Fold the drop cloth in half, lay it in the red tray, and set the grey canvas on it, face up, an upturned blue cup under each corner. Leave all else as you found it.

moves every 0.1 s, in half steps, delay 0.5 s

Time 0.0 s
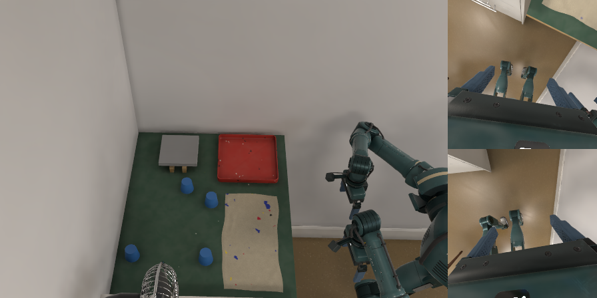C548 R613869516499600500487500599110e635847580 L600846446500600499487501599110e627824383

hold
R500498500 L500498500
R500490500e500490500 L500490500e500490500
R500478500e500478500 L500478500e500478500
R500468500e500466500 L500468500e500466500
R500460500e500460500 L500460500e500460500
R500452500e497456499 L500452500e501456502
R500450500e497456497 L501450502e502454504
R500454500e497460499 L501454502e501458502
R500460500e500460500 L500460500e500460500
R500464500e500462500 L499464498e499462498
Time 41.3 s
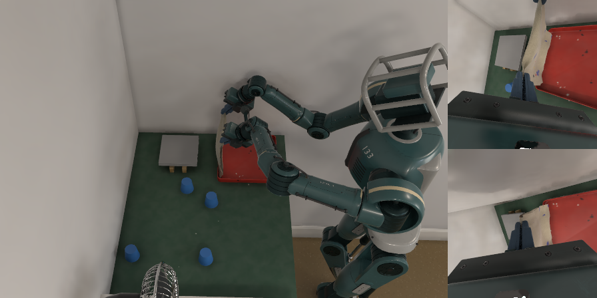C548 R504854614444581519582557499002e596850594 L503854575447575539581558499003e546791483

R528524500 L528526500
R528524500 L528524500
R528524500 L528524500
R526524500 L526524500
R526526500 L528524500
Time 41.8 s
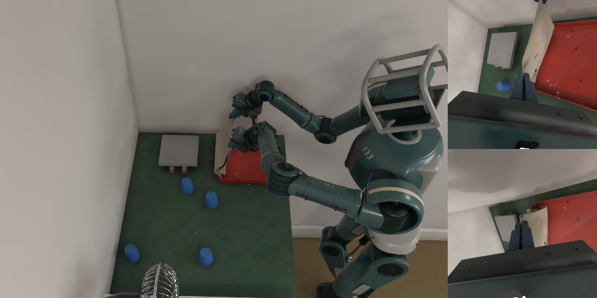C548 R512860614444581519582557498002e603857594 L511860575447575539581558499003e546792483

R526526500 L528524500
R528524500 L526524500
R526524500 L526524500
R526526500 L525524498
R523526499 L525524498e504508509
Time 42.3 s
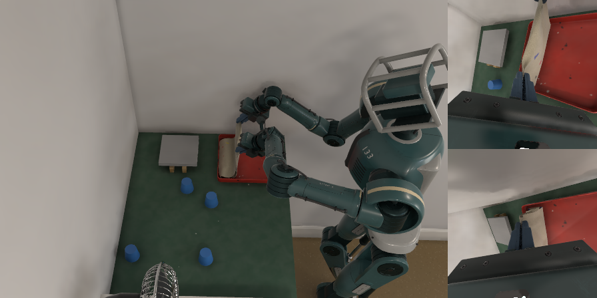C548 R519866613444581519582557499002e612861594 L518867575447575539581558499003e547795484

R523526499 L526526500
R525524498 L526526500
R526524500 L528526500
R526524500 L528524500
R526524500 L526524500
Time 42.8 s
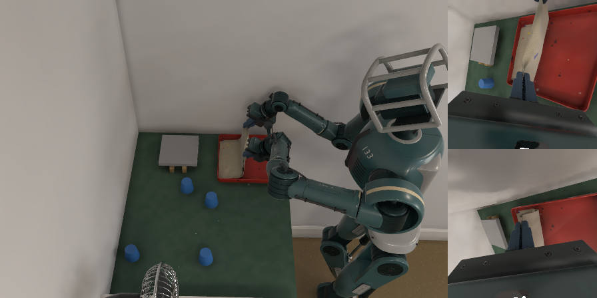C548 R526873613444581519582557499002e621864592 L525873575447575539581558499003e547799485

R528524500 L526524500
R528524500 L526524500
R528524500 L528524500
R526524500e538498498 L528524500e507526501
R528524500 L527522498e507536497
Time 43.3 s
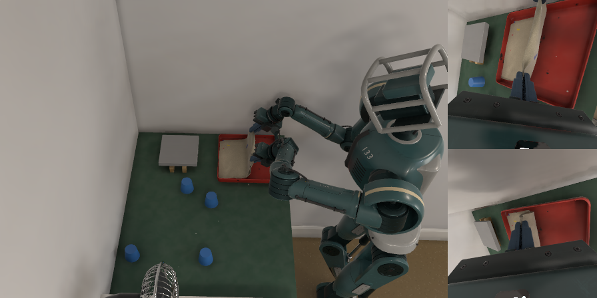C548 R533880613444581519582557499002e629867591 L532880575447575539581558499003e549803487

R527522498 L527522498
R525520498 L526520500
R522518500 L524518501
R520516501 L522516500
R517512500 L519514499e506524498
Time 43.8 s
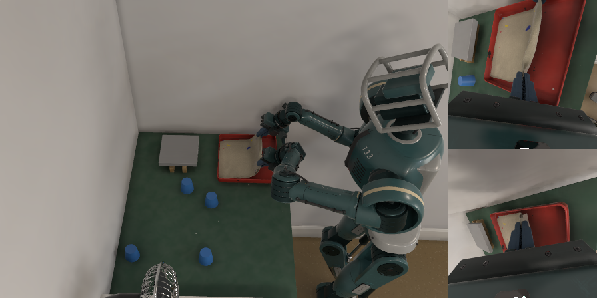C548 R540886613444581519582557499002e639868589 L540886575447575539581558499003e551808489

R514510498 L515510500
R511508500 L511508500e506524493
R509506501 L509506501
R506506500 L506506498
R504504498
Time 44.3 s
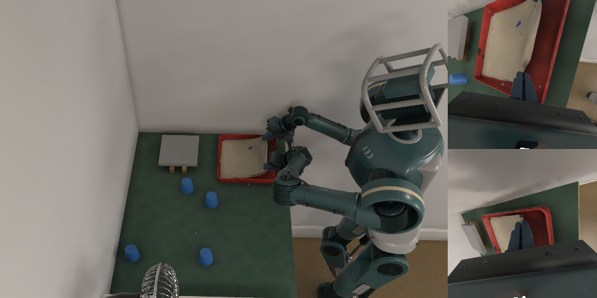C548 R547891613444581519582557498002e647868588 L546891574447575539581558499003e553814490

hold
hold
hold
R500500500500500500515 L500500500500500500515
R500500500500500500514 L500500500500500500513
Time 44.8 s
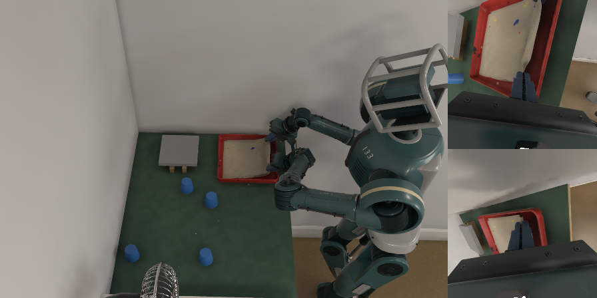C548 R549893613444581519582557498002e650868587 L549893574447575539581558499003e554819489

hold
hold
R500498500 L500498500
R503494501 L504494498
R504488500 L507490497
R508484499 L509486494
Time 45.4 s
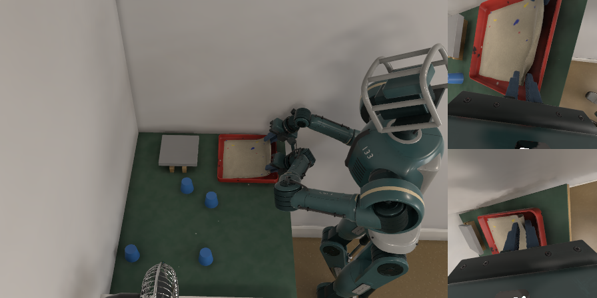C548 R549893613444581519582557499016e650868587 L549893574447575539581558499016e554819489

R511478495 L510482494
R513472495 L514480492
R517474493500498500500 L515476490500498500505
R520480492502496499500 L511472485502496499500
R524486490506492498500 L507468480503494497500
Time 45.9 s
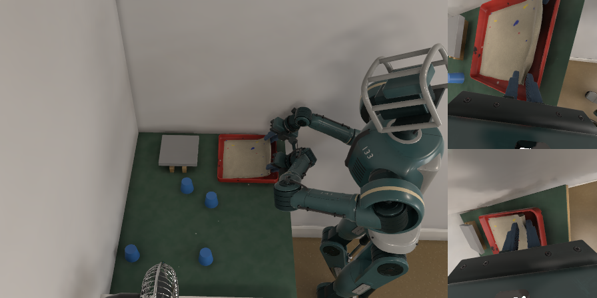C548 R550891613444581519582557498016e651868587 L550891574447575539581558499016e554819488

R529492486509484496500 L503466475506488493500
R534496482511480495500 L498464475508482493508
R539498478511478495500 L496462474508480493500e487484479
R541500475511478495500 L492462471507482491505
R543500472511478495500 L491462467507482491500
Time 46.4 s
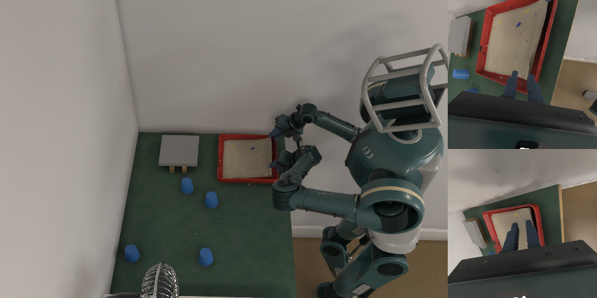C548 R554885611444581519582557501016e653867587 L553885571447575539582558501021e552816486

R543500472513478495500e551476514 L490464465508482493506
R544500471513478495500 L490466465508482493500
R543500472513478495500 L489470463508480493506
R540498471511478495500 L488476460507480491500
R536500472511478495500 L487482458507482491505
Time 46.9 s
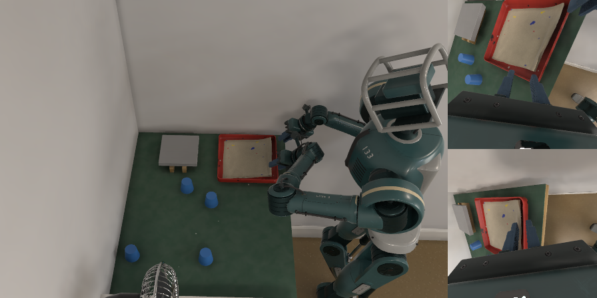C548 R564884606444581516582552522016e664864590 L552875563447577535584551517034e548813480

R533500476513476495500 L489486457508482493500
R530502479513476495500 L490492454510480492505e495500457
R529506480513476495500 L489498453509478490500
R527512481515474494500 L488500449509478490504
R526518483515474494500 L486500443509478490500
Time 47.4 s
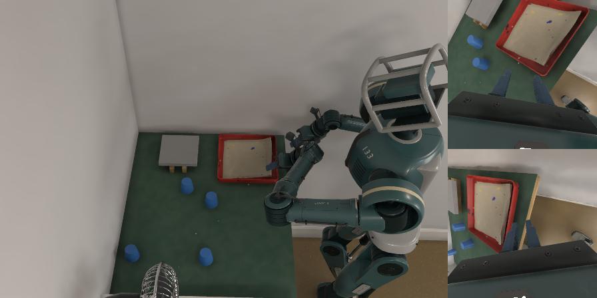C548 R576884598444582514578545544016e678857592 L549867553447579532583542536050e545811470

R525524481515474494500 L486498439511476489505
R525528481515472494500 L484498435511476489500
R523532482515472494500 L484498433509478490505e508498430
R524536484515474494500 L484500429509478490500
R523540482515474494500 L483500425509478490505
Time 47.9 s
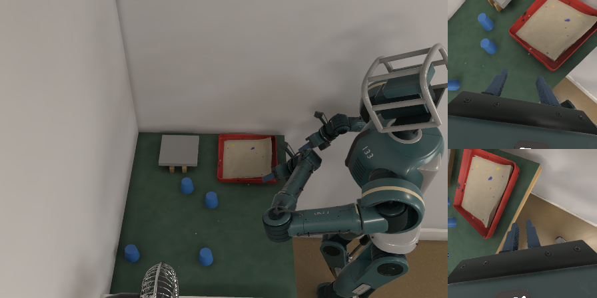C548 R583886592445583513567534566016e686849596 L546865540448581528578531554060e544812457

R521544483514474492500e501484519 L484500422509478490500
R520546485515474494500 L484498422509478490504
R519548488515474494500 L482500423509478490500
R516546487513478495500 L484500429507480491503
R511540489511480495500 L486500434508482493500e536482434
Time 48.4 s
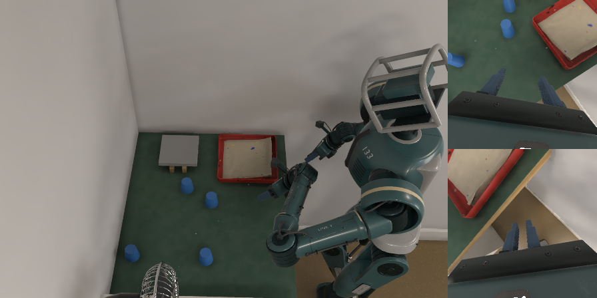C548 R590894588447584511549520585016e691843600 L542865522450583525567518572074e546813438

R510534492509482496500 L487500442506486493500
R509528494507486497500 L489500451504488494500
R507522495506490498500 L491500463503490497503
R504516498504492498500 L494502474503494497500
R502510499 L497500486
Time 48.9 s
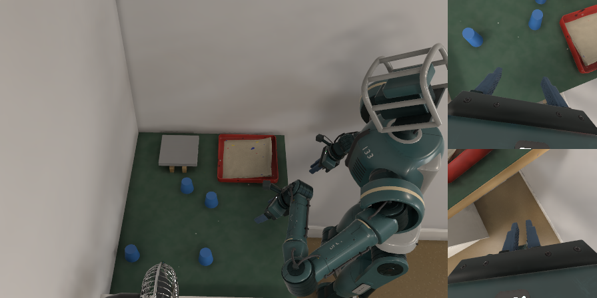C548 R594906584449586510529506595016e691841603 L538864502453585523553506585082e555811416

L498500494500498500500
R500502500
L500500500
hold
B504500495
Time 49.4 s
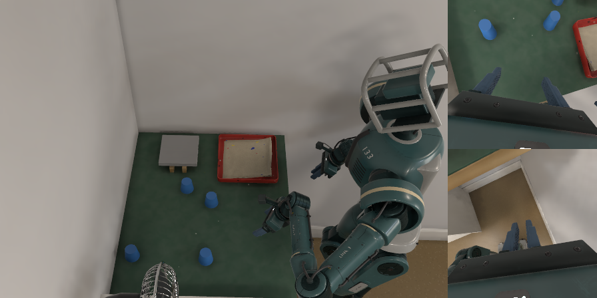C548 R596912583450586510519500598016e690842604 L535864492455587522545501589085e563808404

B515500482
B531498464
B545497449
R496502502499500498500 B552496440
B551496441
B543497450
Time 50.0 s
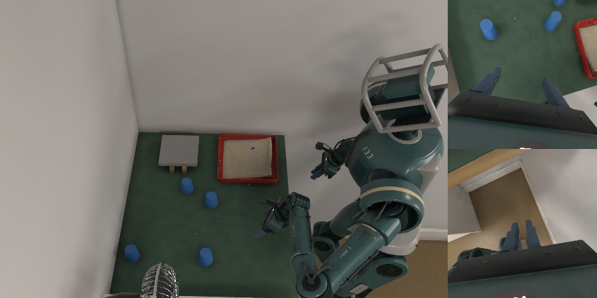C548 R596913583450586510519500598016e689842604 L535864492455586522545501589085e562808404

B530498465
B514499484
hold
hold
hold
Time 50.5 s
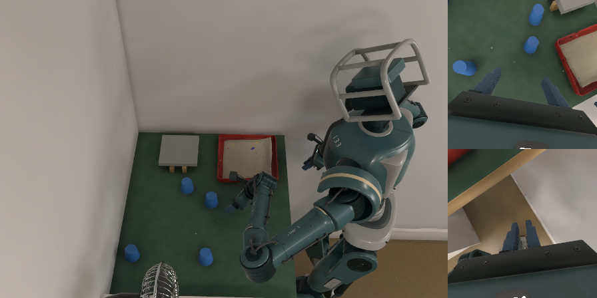C548 R588913597453586518536500593016e684842600 L512865518460587530560501580085e523808427

hold
hold
hold
L493506505500500500503
L484514513500500500496
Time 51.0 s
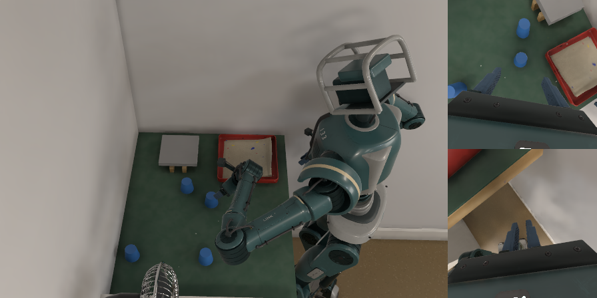C548 R586913602454586521542500591016e682842600 L505864528461586532565501576085e510808437

L474524521
L469532525500500500491
L469540525
L473544524500500500497
L476546521
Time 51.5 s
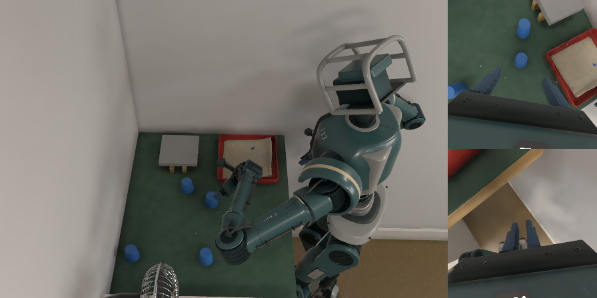C548 R586913602454586521542500591016e682842599 L504865529461586532565501576088e510808437

L479548517
L484550513
L489550509500500500497e500518515
L490552508500500500507
L492550507
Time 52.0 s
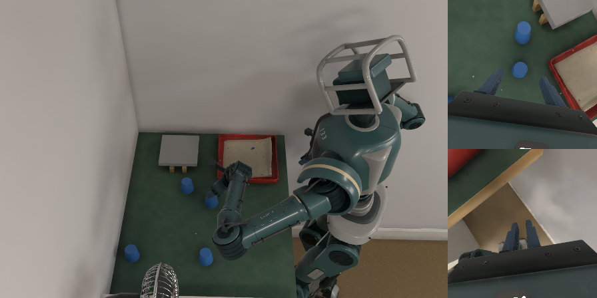C548 R586913602454586521542500591016e682842599 L496875536461587532565501576075e509813443

L495542504
L498528501
L500514500
hold
hold
